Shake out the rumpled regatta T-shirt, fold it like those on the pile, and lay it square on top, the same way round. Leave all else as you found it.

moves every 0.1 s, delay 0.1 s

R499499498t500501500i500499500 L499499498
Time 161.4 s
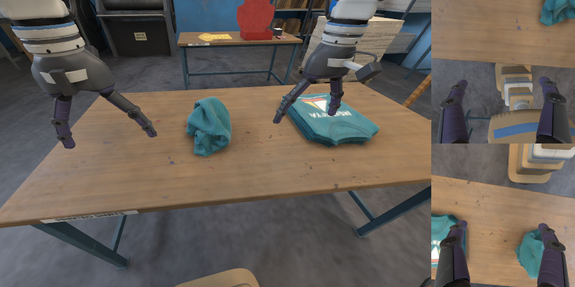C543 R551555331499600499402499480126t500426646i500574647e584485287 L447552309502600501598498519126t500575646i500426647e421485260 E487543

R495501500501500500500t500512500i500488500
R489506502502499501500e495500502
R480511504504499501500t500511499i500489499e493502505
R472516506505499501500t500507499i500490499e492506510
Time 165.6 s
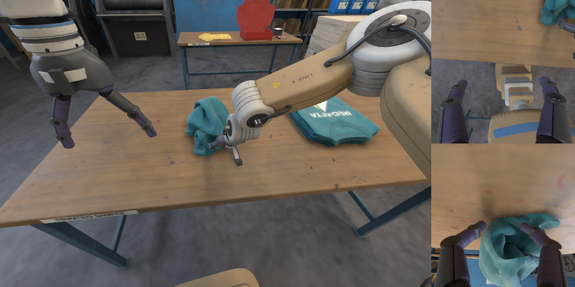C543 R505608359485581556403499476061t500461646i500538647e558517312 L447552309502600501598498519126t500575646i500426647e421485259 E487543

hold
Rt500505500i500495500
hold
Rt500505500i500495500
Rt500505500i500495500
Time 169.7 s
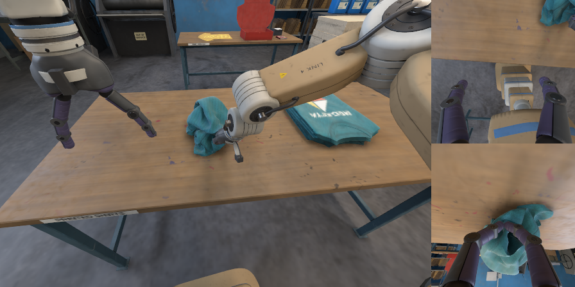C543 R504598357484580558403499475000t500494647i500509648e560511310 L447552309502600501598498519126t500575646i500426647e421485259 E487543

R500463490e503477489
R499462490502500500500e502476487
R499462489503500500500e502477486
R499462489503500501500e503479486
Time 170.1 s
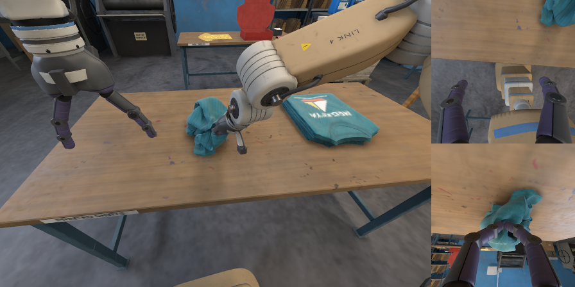C543 R504583353483577561403499475000t500494647i500509648e562501304 L447552309502600501598498519126t500575646i500426647e421485259 E487543

R499463490502501501500
R499470492502501500500
R499477494502500500500
R499487496
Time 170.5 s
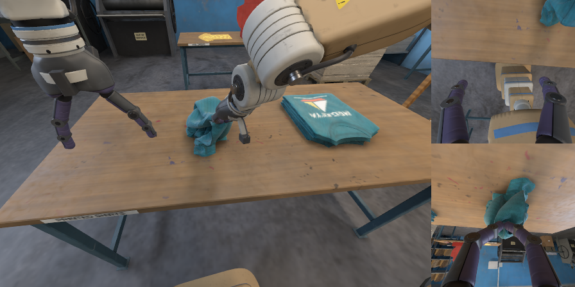C543 R504571350483575564403499475000t500494647i500509648e563494299 L447552309502600501598498519126t500575646i500426647e421485260 E487543

R500494498
hold
hold
hold
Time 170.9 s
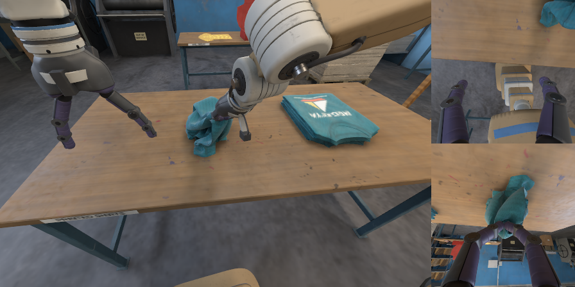C543 R504570350483575564403499475000t500494647i500509648e564493299 L447552309502600501598498519126t500575646i500426647e421485260 E487543

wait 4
R500489500502500500500
R499479501503499501500
R498467501505499502500
R498461501506499502500
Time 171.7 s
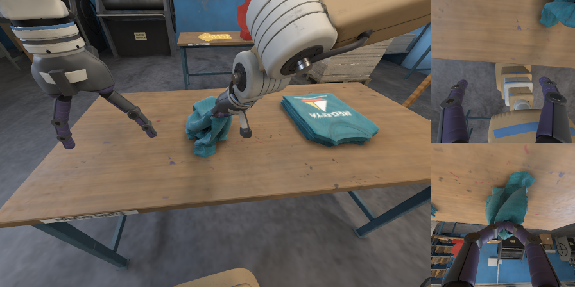C543 R503564351481573566403498475000t500494647i500509648e565491296 L447552309502600501598498519126t500575646i500426647e421485260 E487543

R497457502507499502500e506486485
R497458503508498502500e505487486
R498457503508498502500e507489487
R499456504508499503500e507490488
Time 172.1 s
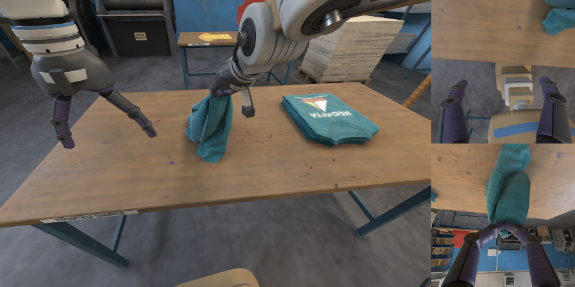C543 R502547353478565573404498472000t500494647i500509648e568485290 L447552309502600501598498519126t500575646i500426647e421485260 E487543

R498458504507499503500e505492489
R497457504507499502500e504492489
R497458503507498502500e503493490
R498457503508498502500e504493490
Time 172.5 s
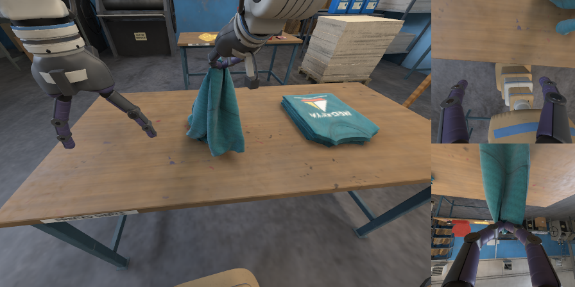C543 R501529355475557578404498470000t500494647i500509648e570481285 L447552309502600501598498519126t500575646i500426647e421485260 E487543

R497457502508498503500e503494490
R497457501508499503500
R496457501508499503500
R496458500508498502500
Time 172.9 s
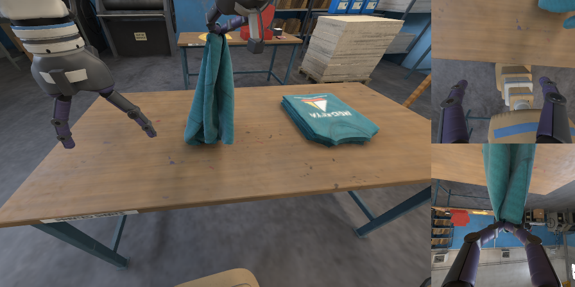C543 R500511356471547583405498468000t500494647i500509648e571478280 L447552309502600501598498519126t500575646i500426647e421485260 E487543

R497459501507498502500e499499499
R497460502507499502500
R498467502506499502500
R498474501505499502500
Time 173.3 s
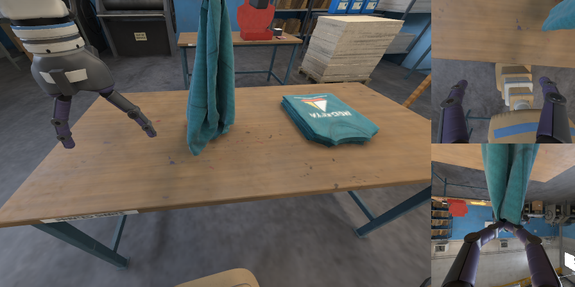C543 R498495358468539586406498466000t500494647i500509648e570477278 L447552309502600501598498519126t500575646i500426647e421485260 E487543

R499485500
R499494500502500501500
hold
hold
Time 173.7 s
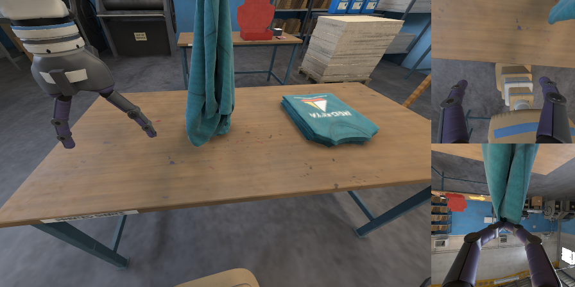C543 R498490359467535588406498465000t500494647i500509648e570477278 L447552309502600501598498519126t500575646i500426647e421485260 E487543

hold
hold
R500499498
R500499497
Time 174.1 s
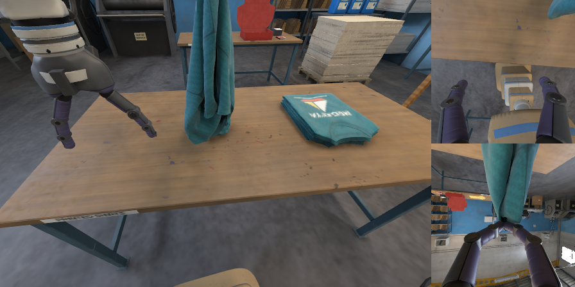C543 R498490359467535588406498465000t500494647i500508648e571477278 L447552309502600501598498519126t500575646i500426647e421485260 E487543

hold
R500499498
hold
hold
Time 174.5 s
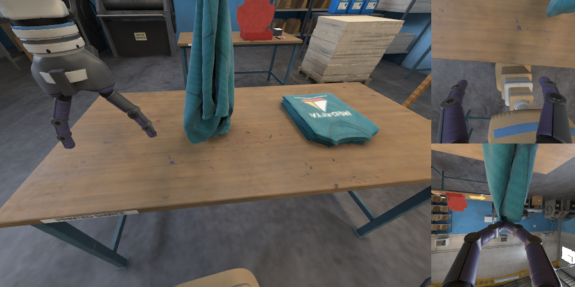C543 R498490358467535588406498465000t500494647i500508648e571477278 L447552309502600501598498519126t500575646i500426647e421485260 E487543

hold
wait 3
R501496499 L500497499
R501492500e500499506 L500494499e502496501
R501488499e500496509 L500489498e501491501
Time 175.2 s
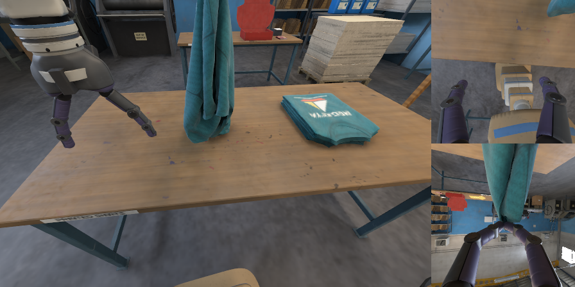C543 R498489359467535588406498465000t500494647i500508648e571477279 L447552310502600501598498519126t500575646i500426647e421485260 E487543

R501485498e499491509 L500486498e501487501
R500481498e499488508 L500482498e502483500
R500478498e498485507 L500479498e503480500
R500475499e497483506 L500475498e505478499
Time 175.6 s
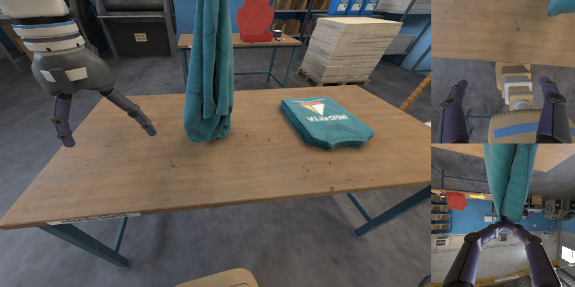C543 R498489359467535588406498465000t500494647i500508648e571479282 L447552310502600501598498519126t500575646i500426647e421485260 E487543

R500471499e496482505 L500471499e508477498
R500472498e496481504 L500472499e507477498
R500475498e497481504 L501475498e505478499
R499477498e498482504 L500478498e502480501
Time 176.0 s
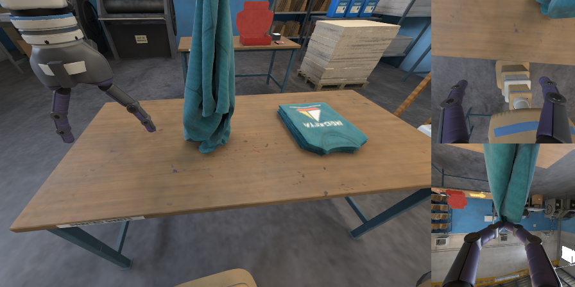C543 R498488360467535588406498465000t500494647i500508648e569480285 L447550311502600501598498519126t500575646i500426647e423484260 E487543

R500477499e498482504 L500478499e502480501
R500477499e498481504 L500477499e502479500
R500476499e498481503 L500477499e502479500
R500475498e498480503 L500476498e503478500
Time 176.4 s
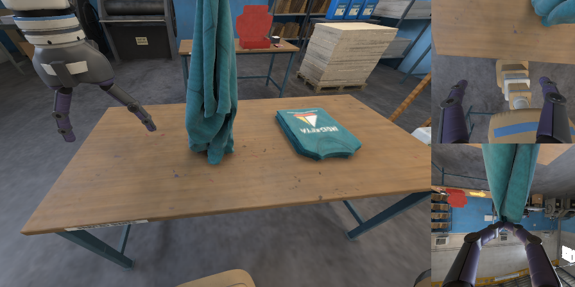C543 R498488361467535588406498465000t500494647i500508648e569481286 L447551312502600501598498519126t500575646i500426647e424484260 E487543

R500476498e498481503 L500477498e503479500
R500476498e498481503 L500477498e502479500
R500478498e498482504 L499478498e501480501
R499477498e498481504 L499477498e502479501
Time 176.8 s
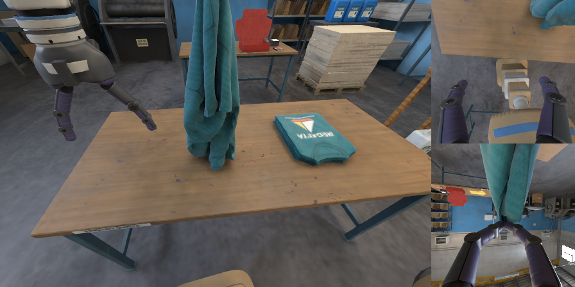C543 R498488362467535588406498465000t500494647i500508648e568482288 L447551313502600501598498519126t500575646i500426647e424484260 E487543

R500475499e498480503 L500476499e503478500
R500476499e498480503 L500478498e502479501
R500476498e498481503 L500477498e502479501
R500477498e498481503 L500478498e501479501
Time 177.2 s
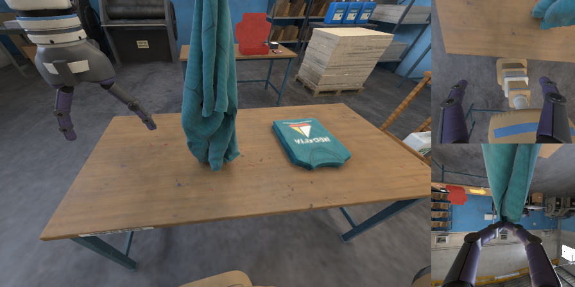C543 R498488362467535588406498465000t500494647i500508648e568483289 L446551313502600501598498519126t500575646i500426647e424484260 E487543

R500478498e498482503 L500478498e502480501
R500478498e498482503 L499479499e502480501
R499478498e498482503 L500478499e502480501
R500477499e498481503 L500477498e502479501
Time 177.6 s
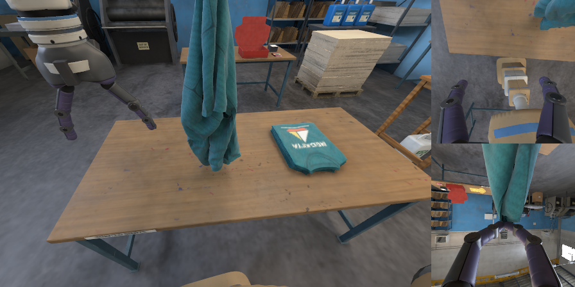C543 R498488363467535588406498465000t500494647i500508648e568484290 L446551314502600501598498519126t500575646i500426647e425484260 E487543

R500477499e498481504 L500477498e501479501
R500477498e498481504 L499477498e501479501
R500476498e498480503 L500477498e502478501
R500476498e497481503 L500477498e503479501
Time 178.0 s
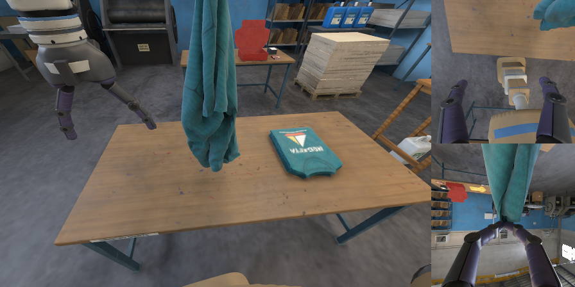C543 R498489363467535588406498465000t500494647i500508648e567485291 L446551314502600501598498519126t500575646i500426647e425484260 E487543

R500477498e497482504 L500478498e502480501
R499477498e497481504 L500477498e502479501
R500477498e498481504 L500477498e501478501
R500478498e498482505 L500479498e500479501
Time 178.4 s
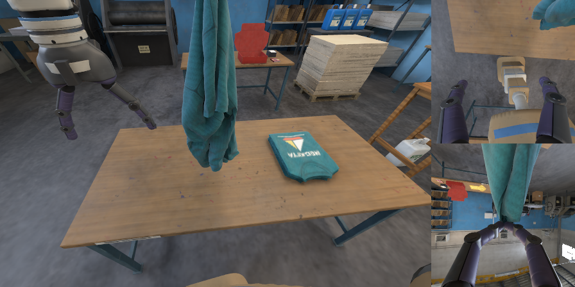C543 R498489363467535588406498465000t500494647i500508648e567485292 L447551314502600501598498519126t500575646i500426647e425484260 E487543

R500482498e499484506 L499483498e497481502
R500486498e499487505 L500487498e498485503
R500490498e499491503 L500490498e500490502
R500494498 Le502496501
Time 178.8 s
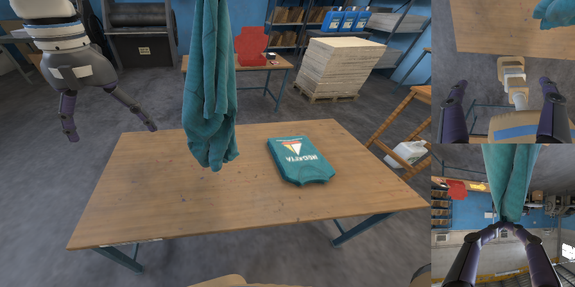C543 R498490363467535588406498465000t500494647i500508648e567487294 L446553314502600501598498519126t500575646i500426647e424484260 E487543

hold
hold
hold
hold
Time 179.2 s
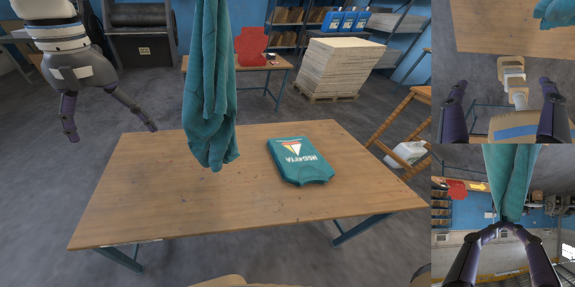C543 R498490363467535588406498465000t500494647i500508648e567487294 L447553314502600501598498519126t500575646i500426647e424484260 E487543

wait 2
E500497
E500479
E500453
E500430
E500426
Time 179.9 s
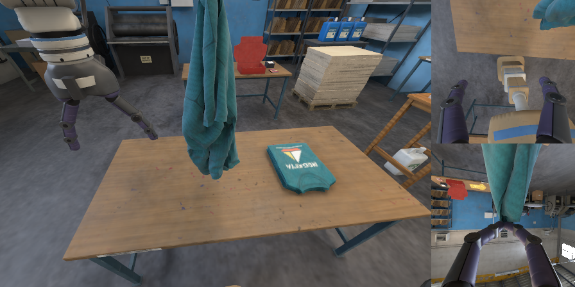C537 R498492362467535588406498465000t500494647i500508648e567489293 L446555313502600501598498519126t500575646i500426647e424486259 E487537

E500446
hold
hold
hold
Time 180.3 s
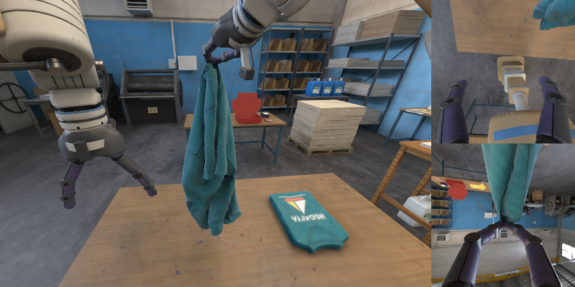C524 R498498361467535588406498465000t500494647i500508648e567494292 L446560312502600501598498519126t500575646i500426647e424491258 E487524

hold
hold
hold
L498499499503502499500t500496500i500505500
L497498501507504497500t500488500i500512500
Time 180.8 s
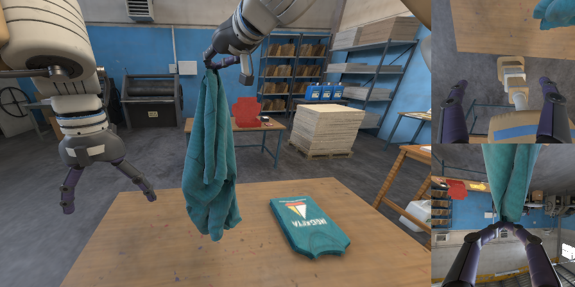C524 R498498361467535588406498465000t500494647i500508648e567494292 L446560312502600503598497518126t500574646i500427647e422491257 E487524

L497498502510506496500t500488500i500512500
L497497504512508495500t500490500i500511500
L497497505514509494500t500493500i500510500
L497496505514508494500t500495500i500504500
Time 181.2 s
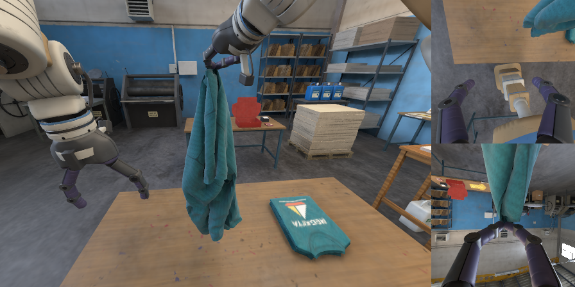C524 R498498361467535588406498465000t500494647i500508648e567494292 L446559315510598518599489506101t500560646i500442647e409492254 E487524

L498497505514508495500t500495500i500504500e469505488
L498497505514508494500t500503500i500504500
L498497505514509494500t500494501i500519500
L497498505514509494500t500498500i500502500
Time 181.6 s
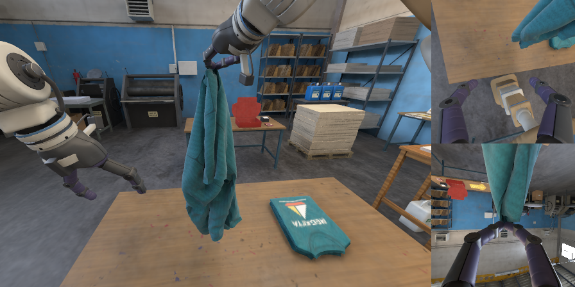C524 R498498361467535588406498465000t500494647i500508648e567494292 L445558318521591535598481491091t500557647i500450647e396494249 E487524

L497498505514508495500t500496500i500503500
L498498504514508494500t500500499i500492499
L498498504514509494500
L497499505514509494500
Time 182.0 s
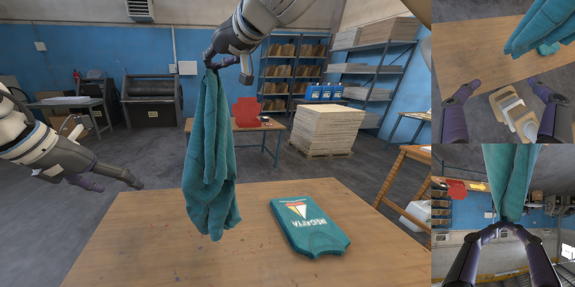C524 R498498361467535588406498465000t500494647i500508648e567494292 L444558321533581549594476475088t500553646i500449647e384500245 E487524

L497499505514508495500i500498500
L498499505514508495500
L498498505514509494500
L498498505513509494500
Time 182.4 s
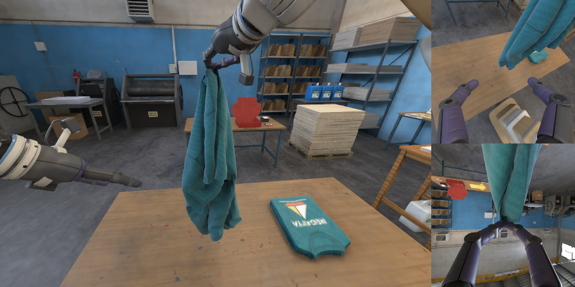C524 R498498361467535588406498465000t500494647i500508648e567494292 L444557324546566559588476459090t500553646i500447646e374509241 E487524

L498498506514509494500
L498498507514509495500
L498498506514508495500
L499498506514508494500
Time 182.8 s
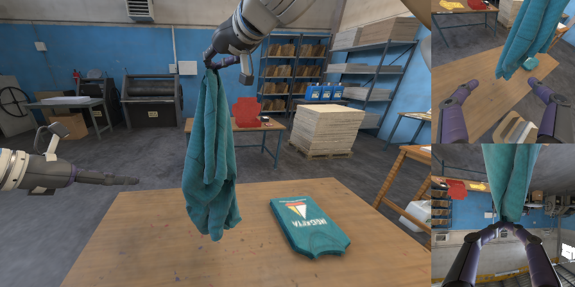C524 R498498361467535588406498465000t500494647i500508648e567494292 L443556327558550564580479444090t500553646i500447646e366520238 E487524

L500498506514509494500
L499498507514509494500
L498499507514509494500
L498500507514508494500
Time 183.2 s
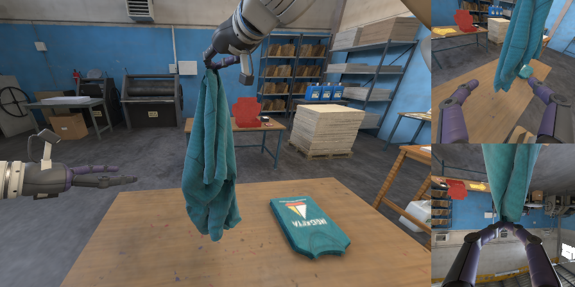C524 R498498361467535588406498465000t500494647i500508648e567494292 L442555330569532564571485431090t500553646i500447647e362530237 E487524

L498499507514508494500
L498498507514509494500e499515506
L499498507514509494500e502512511
L499497506514508494500e506499515
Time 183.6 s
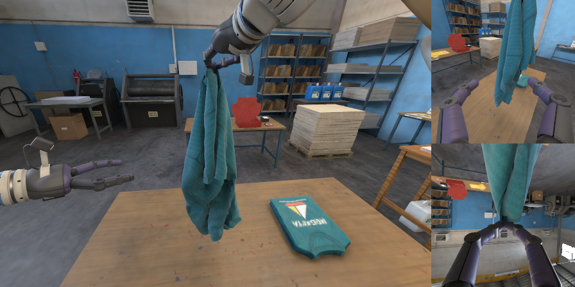C524 R498497361467535588406498465000t500494647i500508648e568494292 L441555333579514560561494421090t500553646i500447647e361536238 E487524

L499498505512507495500e508493516
L500498503509505497500e508493515
L501499501505503498500
L501498499
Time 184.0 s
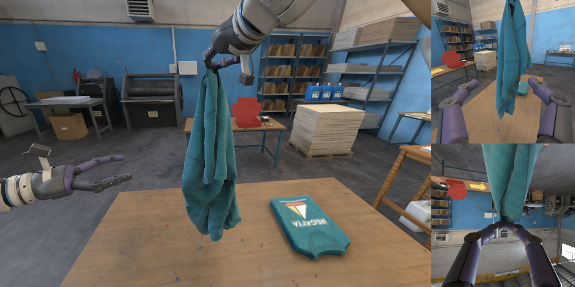C524 R498498361467535588406498465000t500494647i500508648e568494292 L440554335584503555554502416090t500553646i500447647e364534243 E487524

hold
hold
hold
R502499499
L503498499
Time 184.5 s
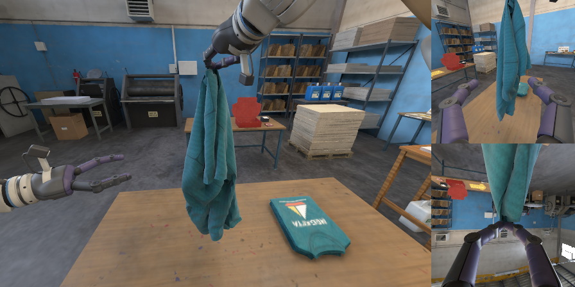C524 R498498361467535588406498465000t500494647i500508648e568494292 L440554335584502554554502416090t500553646i500447647e364535243 E487524

L504497498
hold
hold
hold
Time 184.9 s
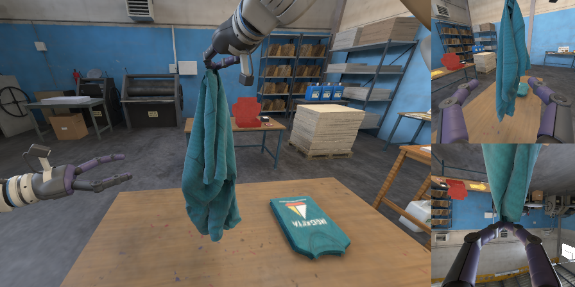C524 R498498361467535588406498465000t500494647i500508648e568494292 L440554334584502554554502416090t500553646i500447647e364534243 E487524

L511497500499498501500t500491500i500509500
L521497502499495502500t500487500i500512500
L533496504498492503500i500512500
L540497505497490504500t500494500i500511500e516481519
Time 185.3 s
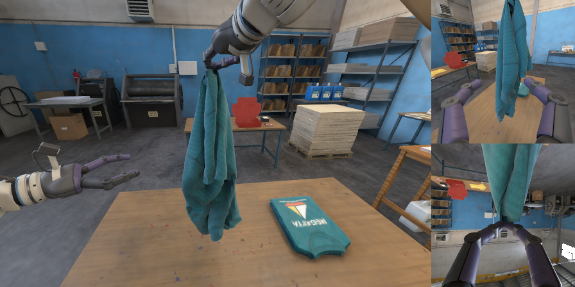C524 R498498361467535588406498465000t500494647i500508648e568494292 L448553336580505559559502420068t500542646i500457647e366532246 E487524

L542497505497489504500t500497500i500505500
L543497506497489504500t500497500i500504500
L542497505497489504500t500500499i500501500
L542497503497489504500t500495499i500509499
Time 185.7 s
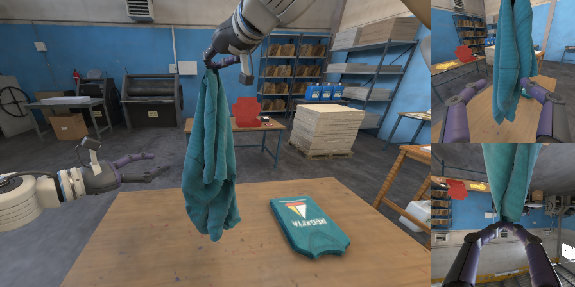C524 R498498361467535588406498465000t500494647i500508648e567494292 L464553339570512570571502429059t500539646i500463647e375523255 E487524

L536497502497490503500t500499500i500501500
L526497501498493502500t500494500i500508499e528482516
L514498500499496501500t500500501i500497501
hold
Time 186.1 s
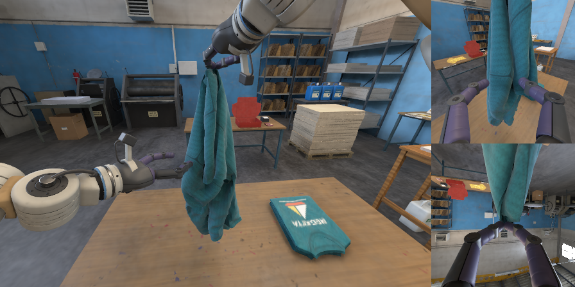C524 R498498361467535588406498465000t500494647i500508648e567494292 L475553341562516577578502437050t500535646i500468646e385516262 E487524

hold
Li500498500
hold
hold
